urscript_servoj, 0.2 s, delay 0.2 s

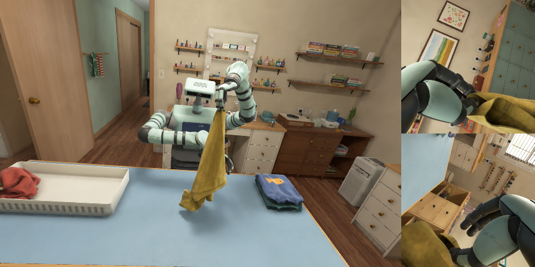R joints 101 35 -69 99 47 -59 12, 612 103 1037, 91 1 -42, 1 100 4, 28, tips 13 19 104, 18 60 105, 4 60 105. L joints 127 35 -36 53 92 -98 27, 644 39 1337, 49 1 -87, -67 64 -37, 0, tips 15 -42 100, 19 -50 106, 4 -41 103. Torso joints 162. Base. Camera 1271 -110 1514, -91 12 -41, 8 99 11
servoj([1.7697, 0.6146, -1.2050, 1.7347, 0.8134, -1.0265, 0.2047]) # right
rq_move(166) # right
set_thumb([0.013, 0.019, 0.104]) # right
set_index([0.018, 0.060, 0.105]) # right
set_middle([0.004, 0.060, 0.105]) # right
servoj([2.2117, 0.6066, -0.6221, 0.9258, 1.6040, -1.7182, 0.4793]) # left
rq_move(255) # left
set_thumb([0.015, -0.042, 0.100]) # left
set_index([0.019, -0.050, 0.106]) # left
set_middle([0.004, -0.041, 0.103]) # left
set_torso([0.162])
set_base([0.000, 0.000, 0.0000])

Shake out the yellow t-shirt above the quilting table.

rq_move(165) # right
set_middle([0.004, 0.059, 0.105]) # right
servoj([2.2121, 0.6066, -0.6222, 0.9260, 1.6040, -1.7185, 0.4803]) # left
set_thumb([0.018, -0.068, 0.082]) # left
set_index([0.016, -0.021, 0.090]) # left
set_middle([0.004, -0.034, 0.098]) # left
